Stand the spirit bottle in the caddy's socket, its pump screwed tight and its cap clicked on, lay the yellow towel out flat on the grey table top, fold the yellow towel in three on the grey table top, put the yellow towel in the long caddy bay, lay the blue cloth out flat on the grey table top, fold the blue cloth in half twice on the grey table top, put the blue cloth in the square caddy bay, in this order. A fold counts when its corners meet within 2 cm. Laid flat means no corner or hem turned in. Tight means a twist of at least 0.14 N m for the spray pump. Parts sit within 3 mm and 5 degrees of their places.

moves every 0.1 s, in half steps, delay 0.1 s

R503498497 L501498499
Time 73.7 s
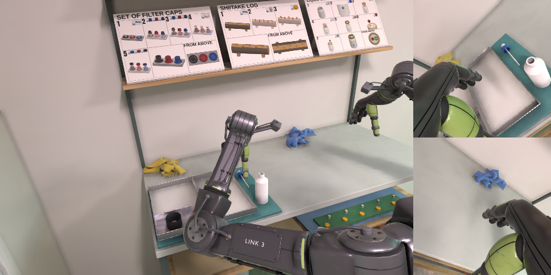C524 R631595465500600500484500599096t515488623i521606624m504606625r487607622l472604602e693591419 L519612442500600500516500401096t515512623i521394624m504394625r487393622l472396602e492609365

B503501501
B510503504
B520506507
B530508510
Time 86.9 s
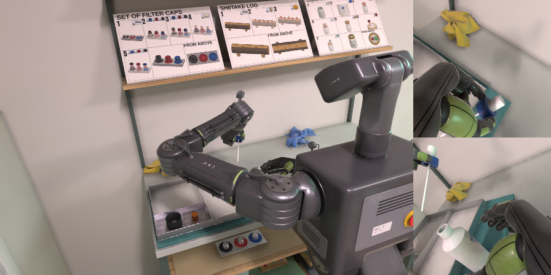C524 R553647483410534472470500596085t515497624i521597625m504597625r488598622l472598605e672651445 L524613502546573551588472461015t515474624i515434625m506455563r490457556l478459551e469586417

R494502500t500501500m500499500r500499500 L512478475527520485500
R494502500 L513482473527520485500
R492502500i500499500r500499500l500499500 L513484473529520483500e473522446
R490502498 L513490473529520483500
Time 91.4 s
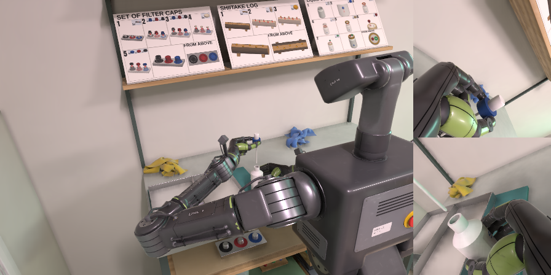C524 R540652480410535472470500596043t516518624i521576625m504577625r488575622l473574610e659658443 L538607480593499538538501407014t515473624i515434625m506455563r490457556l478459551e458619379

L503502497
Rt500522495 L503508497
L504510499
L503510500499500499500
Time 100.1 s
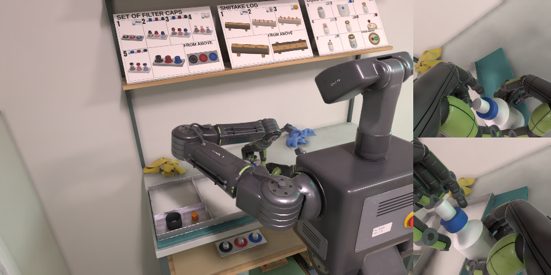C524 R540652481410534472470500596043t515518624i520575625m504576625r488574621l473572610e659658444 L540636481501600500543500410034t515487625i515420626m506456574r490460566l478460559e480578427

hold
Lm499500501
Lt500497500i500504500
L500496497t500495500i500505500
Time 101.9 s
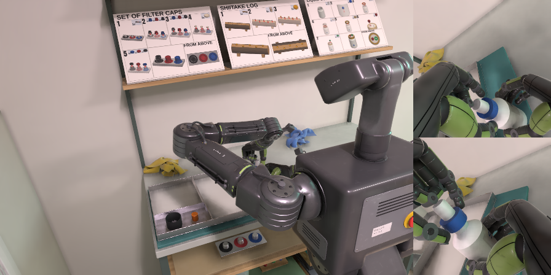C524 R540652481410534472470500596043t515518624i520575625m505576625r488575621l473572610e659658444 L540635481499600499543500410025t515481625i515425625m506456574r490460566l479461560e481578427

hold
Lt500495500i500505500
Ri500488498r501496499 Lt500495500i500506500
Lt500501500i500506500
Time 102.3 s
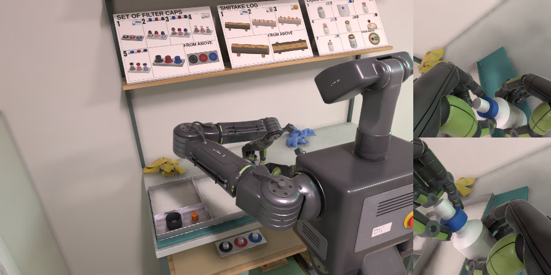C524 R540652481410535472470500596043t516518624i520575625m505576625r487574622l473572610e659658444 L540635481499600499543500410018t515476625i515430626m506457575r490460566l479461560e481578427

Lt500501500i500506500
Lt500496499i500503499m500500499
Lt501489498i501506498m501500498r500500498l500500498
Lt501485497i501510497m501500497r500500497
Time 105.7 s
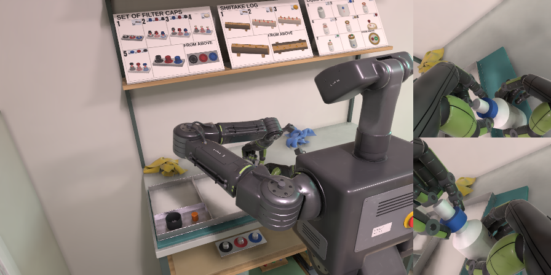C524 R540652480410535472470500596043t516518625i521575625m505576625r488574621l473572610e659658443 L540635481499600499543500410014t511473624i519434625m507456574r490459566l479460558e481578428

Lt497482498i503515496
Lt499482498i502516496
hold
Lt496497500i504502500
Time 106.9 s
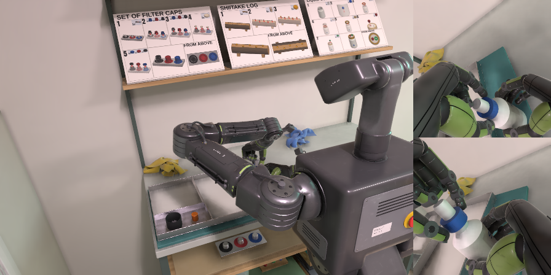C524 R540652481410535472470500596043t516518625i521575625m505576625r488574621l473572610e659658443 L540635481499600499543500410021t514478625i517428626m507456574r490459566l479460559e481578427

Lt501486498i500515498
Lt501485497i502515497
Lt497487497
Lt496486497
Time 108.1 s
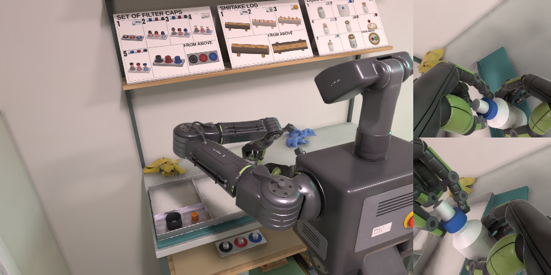C524 R540652481410535472471500596043t515518625i521575625m505576625r488574621l473572610e659658443 L540635481499600499543500410005t500467625i528439626m507456574r490459566l479460559e481578428

Lt495503500i505498500
Lt498505500i503495500
Lt504507500i496493500
Lt513509500i487491500
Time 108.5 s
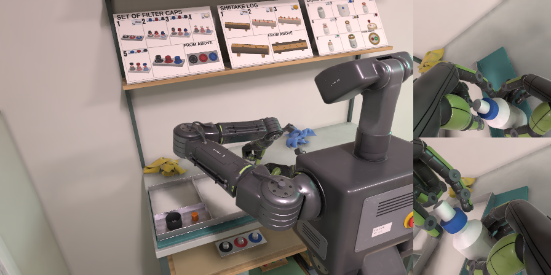C524 R540652481410535472470500596043t515518624i521575625m505576625r488575621l473572610e659658444 L540635481499600499543500410009t496470625i533437625m507456574r490459566l479460559e481578428

Lt518508500i483493500
Lt515504500i487497500
Rt500522495m499493498 Lt508496499i494505499
Lt503488498i500512498
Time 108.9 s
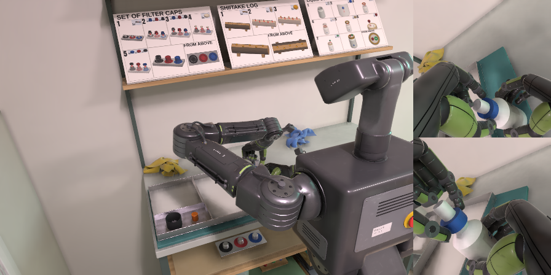C524 R540652481410535472470500596043t515518624i521575625m505576625r488575621l473572610e659658444 L540635481499600499543500410020t515477625i515429626m507456574r490459566l479460559e481578427

Lt501484497i502515497
Lt497486497i502513497
Li502513497
Lt496487497i503513497
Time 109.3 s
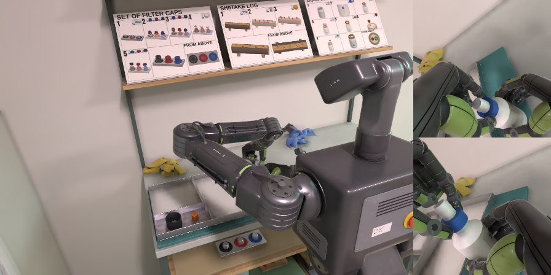C524 R540652481410535472470500596043t515518624i521575625m503576625r488574621l473572610e659658444 L540635481499600499543500410014t515474625i515433625m507456574r490459566l479460559e481578427

Lt496486497i504514496
Lt496484497i505514496
Lt496483497i505515496
Lt498482498i504515497
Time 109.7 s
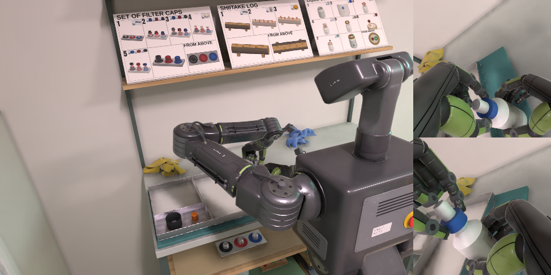C524 R540652481410535472470500596043t515518624i521575625m503576625r488574621l473572610e659658443 L540635481499600499543500410012t507472624i521435625m507456574r490459566l479460559e481578428

Lt500482498i502516496
Li499515496
Lt496498500i503502500
Lt495502500i504499500
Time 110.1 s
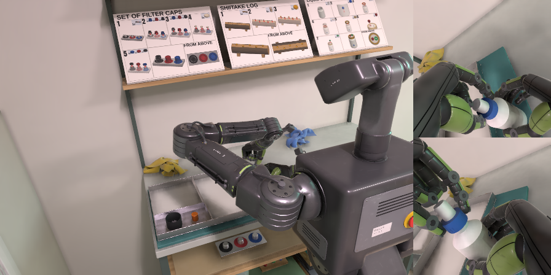C524 R540652481410535472470500596043t515518625i521575625m503576625r488574621l473572610e659658443 L540635481499600499543500410004t500466624i529439626m507456574r490459566l479460559e481578428

Lt496503500i504497500
Lt501505500i499494500
Lt510509500i491491500
Lt517509500i484492500
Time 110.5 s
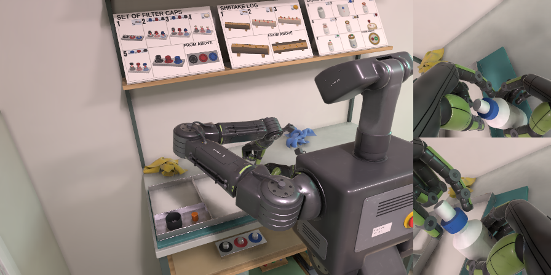C524 R540652481410535472470500596043t515518624i521575625m503576625r488574621l473572610e659658443 L540635481499600499543500410011t497471625i531435626m507456574r490459566l479460559e481578428

Lt517507500i485495500
Lt511500499i491502499
Lt505491498i498510498
Lt501485497i501515497
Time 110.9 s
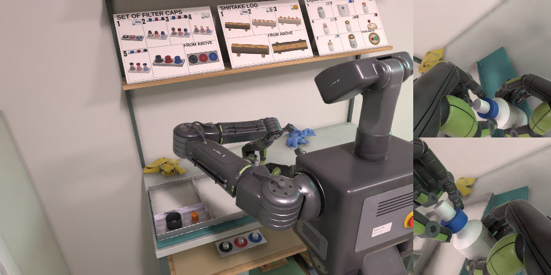C524 R540652481410535472470500596042t515518624i521575625m503576625r488574621l473572610e659658444 L540635481499600499543500410019t516477625i515430625m507456574r490459566l479460559e481578427

Lt497486497i502514497
hold
Lt496487497i503513497
Lt496486497i504513496
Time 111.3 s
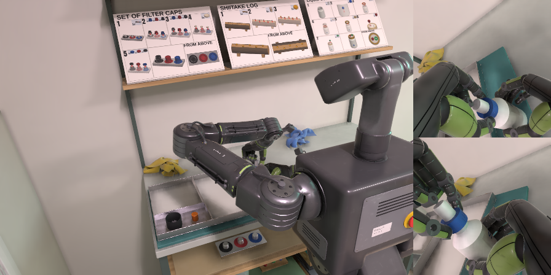C524 R540652481410535472470500596043t515518625i521575625m503576625r488574621l473572610e659658444 L540635481499600499543500410014t514474624i515434625m507456574r490459566l479460559e481578427

Lt496485497i505514496
Lt496483497i505514496
Lt498482498i505515497
Lt500482498i503516496
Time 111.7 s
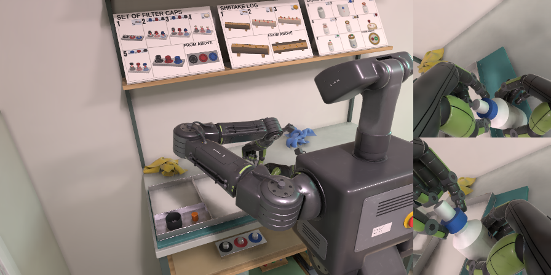C524 R540652481410535472470500596043t515518625i521575625m503576625r488574621l473572610e659658443 L540635481499600499543500410011t506471624i523435625m507456574r490459566l479460559e481578428

Lt501483498
Lt496497500i503502500
Lt496501500i504499500
Lt496503500i505498500
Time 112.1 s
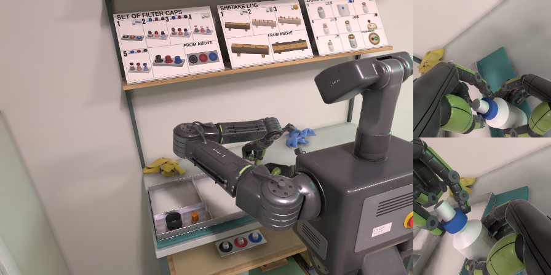C524 R540652481410535472470500596043t515518625i521575625m503576625r488574621l473572610e659658443 L540635481499600499543500410005t499467625i530439625m507456574r490459566l479460559e481578428

L499500499t499504500i501496500
Lt506507500i494493500
Lt514509500i486491500
Lt518508500i483493500
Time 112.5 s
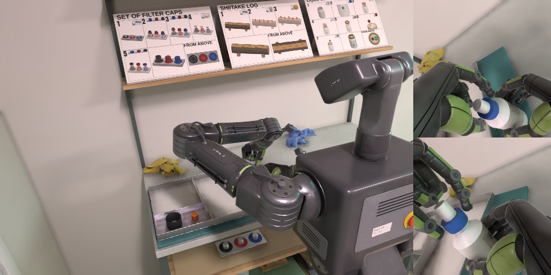C524 R540652481410535472470500596042t515518624i521575625m503576625r488574621l473572610e659658444 L539635481499600499543500410013t501473625i529433625m507456574r490459566l479460559e480578427

Lt513503500i488499500
Lt507494499i495507499
L501498499t502487498i500514498
Lt501484497i502515497
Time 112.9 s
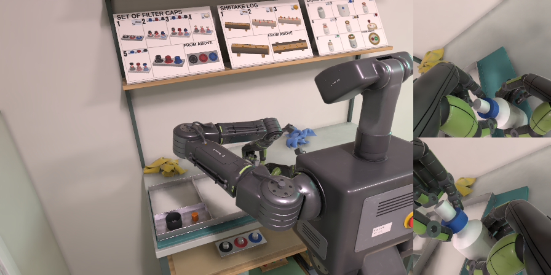C524 R540652481410535472470500596042t515518624i521575625m503576625r488574621l473572610e659658444 L539635481499600499543500410017t516475625i515432625m507456574r490459566l479460559e480578427

Lt497486497i502513497
Li503513497
Rm501493499r500497500 Lt496486497i504513497
Lt496485497i505514496
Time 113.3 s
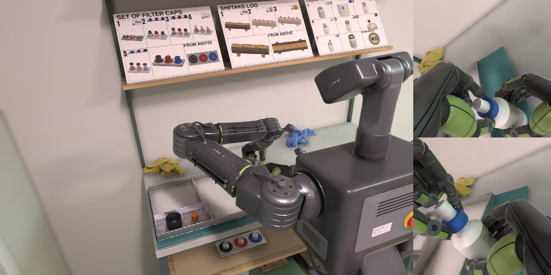C524 R540652481410535472470500596042t515518624i521575625m503576625r488574621l473572610e659658444 L540635481499600499543500410014t513474625i516434625m507456574r490459566l479460559e481578428

Lt496484497i505514496
Lt497483497i504515496
Lt499482498i503515496
Lt501482498i501515496
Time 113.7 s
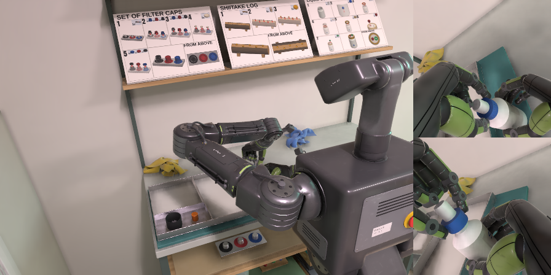C524 R540652481410535472470500596043t515518624i521575625m504576625r488574622l473572610e659658443 L540635481499600499543500410010t504471624i524436626m507456574r490459566l479460559e481578428

Li499515496
Lt497499500i504501500
Lt496503500i505498500
Lt496504500i503496500
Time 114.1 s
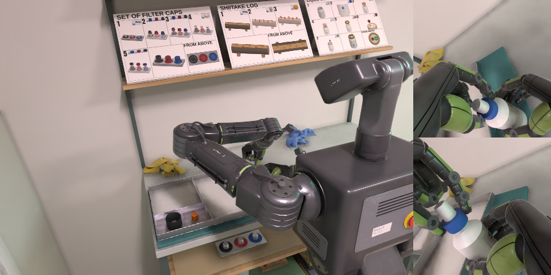C524 R540652481410535472470500596043t515518624i521575625m504576625r488575622l473572610e659658443 L540635481499600499543500410005t498467624i531440625m507456574r490459566l479460559e481578428

Lt502506500i497493500
Lt511509500i489491500
Lt518508500i484492500
Lt516505500i486497500
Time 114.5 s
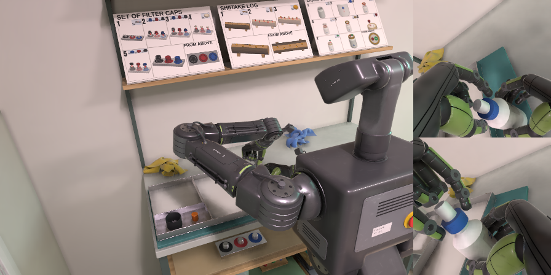C524 R540652481410535472470500596043t515518624i521575625m504576625r488575622l473572610e659658444 L540635481499600499543500410017t504475625i525431626m507456574r490459566l479460559e481578428

Lt509498499i492503499
Lt503490498i498511498
Lt501485497i501515497
Lt498486498i502514498
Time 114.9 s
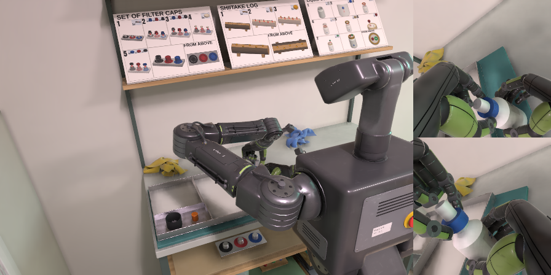C524 R540652481410535472470500596042t515518624i521575625m504576625r488575622l473572610e659658444 L540635481499600499543500410016t516475624i515433625m507456574r490459566l479460559e481578428

Lt497487497i502513497
Lt497486497i504513497
Lt497485497i505513496
Lt496484497i505514496
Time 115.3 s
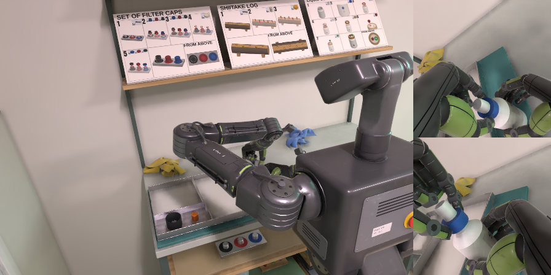C524 R540652481410535472470500596042t515518624i521575625m504576625r488575622l473572610e659658444 L540635481499600499543500410014t512474624i517434626m507456574r490459566l479460559e481578428

Lt497483497i505514496
Lt498482497i504515496
Lt500482498i502516496
Li499515496
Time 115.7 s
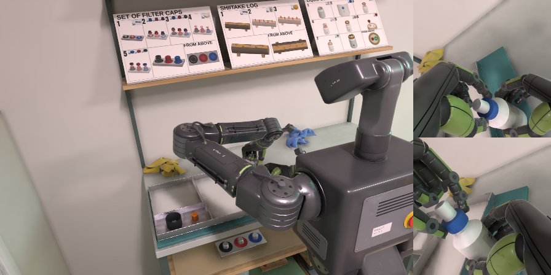C524 R540652481410535472470500596042t515518624i521575625m504576625r488575622l473572610e659658443 L540635481499600499543500410008t503469624i527437625m507456574r490459566l479460559e481578428

Lt497498500i503502500
Lt496501500i504499500
Lt495502500i504498500
Lt500505500i500495500
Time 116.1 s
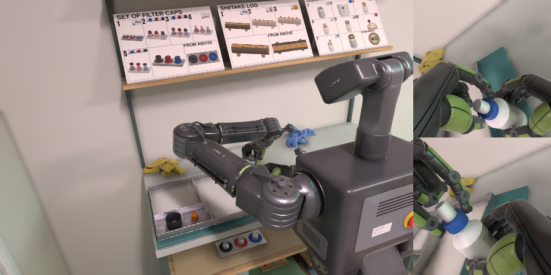C524 R540652481410535472470500596042t515518624i521575625m504576625r488575622l473572610e659658443 L540635481499600499543500410006t497468624i532439625m507456574r490459566l479460559e481578428

Lt508508500i493492500
Lt516509500i485491500
Lt517507500i483494500
Lt512501500i489500500
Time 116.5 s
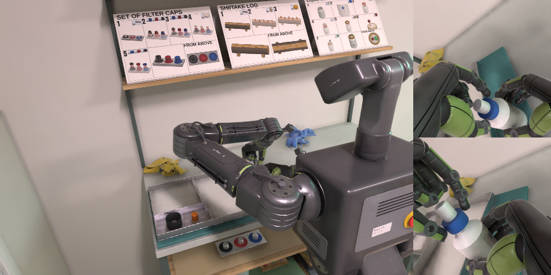C524 R540652481410535472470500596042t515518624i521575625m504576625r488575622l473572610e659658444 L540635481499600499543500410019t508476625i522430626m507456574r490459566l479460559e481578428

Lt506493499i497508499
Lt502486498i501514498
Lt501485497i502515497
Lt497486497
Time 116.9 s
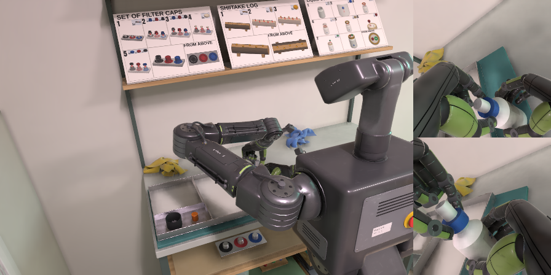C524 R540652481410535472470500596042t515518624i521575625m504576625r488575622l473572610e659658444 L540635481499600499543500410015t516474625i515433625m507456574r490459566l479460559e481578428

Lt496487497i503513497
Lt495486497i504513496
Lt496485497i505514496
Lt496484497i505514496
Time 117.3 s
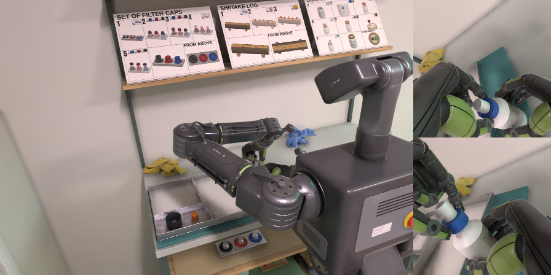C524 R540652481410535472470500596042t515518624i521575625m504576625r488575622l473572610e659658444 L540635481499600499543500410014t511474625i518434626m507456574r490459566l479460559e481578428

Lt497482497i504515496
Lt499482498i503516496
Lt501482498i501516496
L500498497
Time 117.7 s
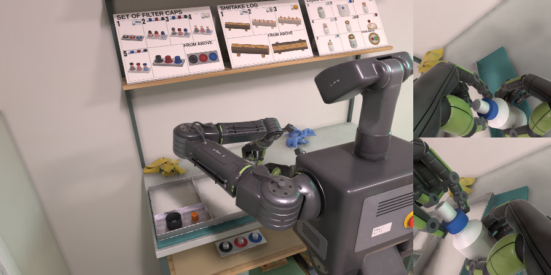C524 R540652481410535472470500596042t515518624i521575625m504576625r488575622l473572610e659658443 L540635481499600499543500410007t501469625i527438626m507456574r490459566l479460559e481578428

Lt497500500i504500500
Lt495503500i504497500
Lt497505500i502496500
Lt504507500i496493500
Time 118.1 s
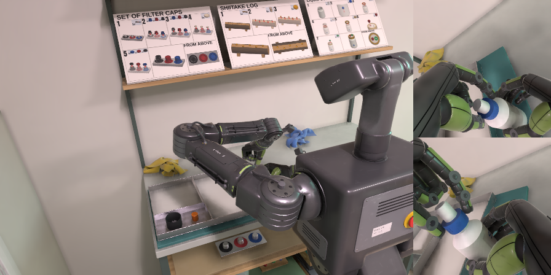C524 R540652481410535472470500596042t515518624i521575625m504576625r488575622l473572610e659658443 L540635481499600499543500410007t496468624i533438626m507456574r490459566l479460559e481578428

Lt513509500i488491500
Lt518508500i483493500
Lt515504500i487497500
Rr501496499 Lt508496499i494505499
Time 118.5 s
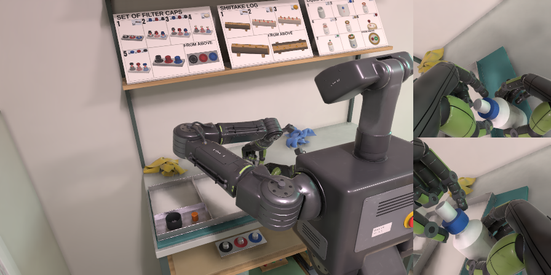C524 R540652481410535472470500596042t515518624i521575625m504576625r488575622l473572610e659658444 L540635481499600499543500410020t511477625i518429626m507456574r490459566l479460559e480578428

Lt503488498i500512498
Lt501485497i502516497
Lt497486497
Li502513497
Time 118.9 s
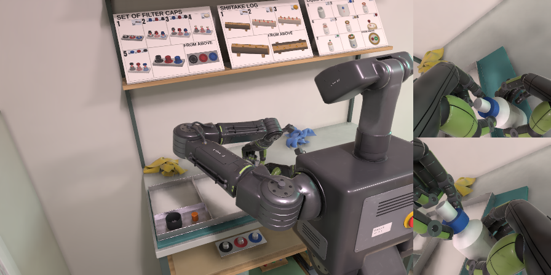C524 R540652481410535472470500596042t515518624i521575625m504576625r488574621l473572610e659658444 L540635481499600499543500410014t516474624i515434625m507456574r490459566l479460559e480578427

Lt496486497i503513496
Lt496486497i505514496
Lt496484497i506514496
Lt497483497i505515496
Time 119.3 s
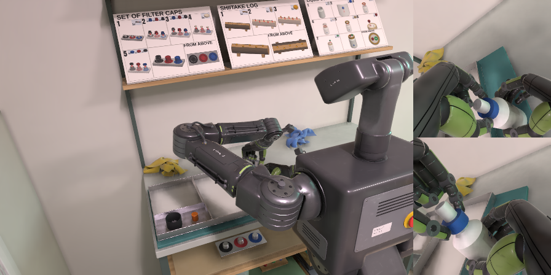C524 R540652481410535472470500596042t515518624i521575625m504576625r488574621l473572610e659658444 L540635481499600499543500410013t510473624i519434625m507456574r490459566l479460559e480578428

Lt498482498i503516496
Lt500483498i501516496
Lt502483498i499515496
Lt497499500i503502500
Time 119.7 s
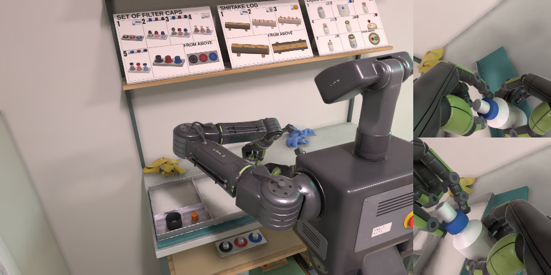C524 R540652481410535472470500596042t515518624i521575625m504576625r488574621l473572610e659658443 L540635481499600499543500410005t500467624i529439626m507456574r490459566l479460559e481578428

Lt496502500i505498500
Lt497504500i504497500
Lt501506500i499494500
Lt509509500i490492500
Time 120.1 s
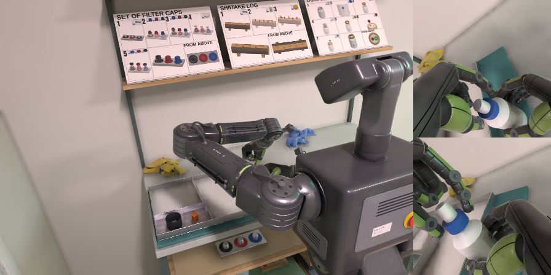C524 R540652481410535472470500596042t515518624i521575625m504576625r488574621l473572610e659658443 L540635481499600499543500410008t496469624i534437626m507456574r490459566l479460559e481578428

L501500499t516509500i483492500
Lt517506500i485495500
Lt511499500i491501500
L500498497t505491499i498509499
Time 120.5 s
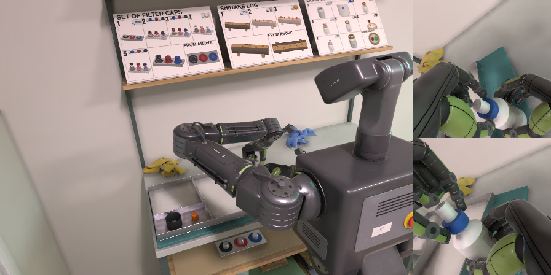C524 R540652481410535472470500596042t515518624i521575625m504576625r488574621l473572610e659658444 L540635481499600499543500410021t514478625i516429626m507456574r490459566l479460559e481578428

Lt501485497i501515497
Lt497486497i502515497
hold
Lt497487497i503513496
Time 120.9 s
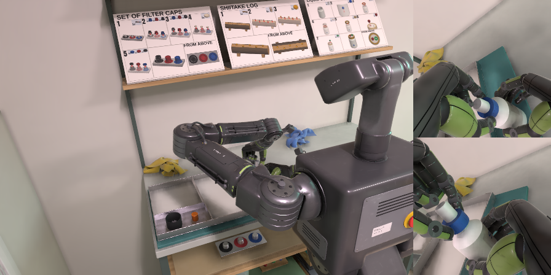C524 R540652481410535472470500596042t515518624i521575625m504576625r488574621l473572610e659658444 L540636481499600499543500410015t515474624i515433626m507456574r490459566l479460559e481578428

Lt497486497i505514496
Lt496484497i505514496
Lt496483497i505514496
Lt497482498i504515496
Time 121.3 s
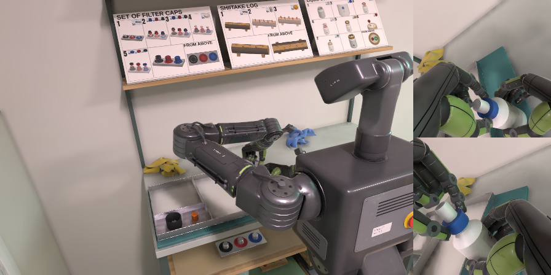C524 R540652481410535472470500596042t515518624i521575625m504576625r488574621l473572610e659658443 L540636481499600499543500410013t508473624i520434626m507456574r490459566l479460559e481578428

Lt499482498i502516496
Lt501483498i500516496
Lt497497500i504503500
Lt496501500i505500500
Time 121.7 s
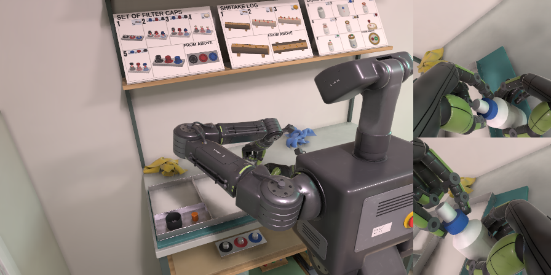C524 R540652481410535472470500596042t515518624i521575625m504576625r488574621l473572610e659658443 L540635481499600499543500410005t500467624i529439626m507456574r490459566l479460559e481578428

Lt496502500i505498500
Lt499504500i501496500
Lt506507500i494493500
Lt514509500i486491500
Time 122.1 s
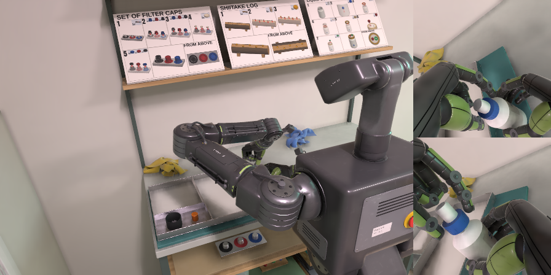C524 R540652481410535472470500596042t515518624i521575625m504576625r488574621l473572610e659658443 L540635481499600499543500410009t497470625i533436626m507456574r490459566l479460559e481578428

Lt518508500i483493500
Lt513503499i488498499
Lt507495499i495507499
Lt502487498i500513498
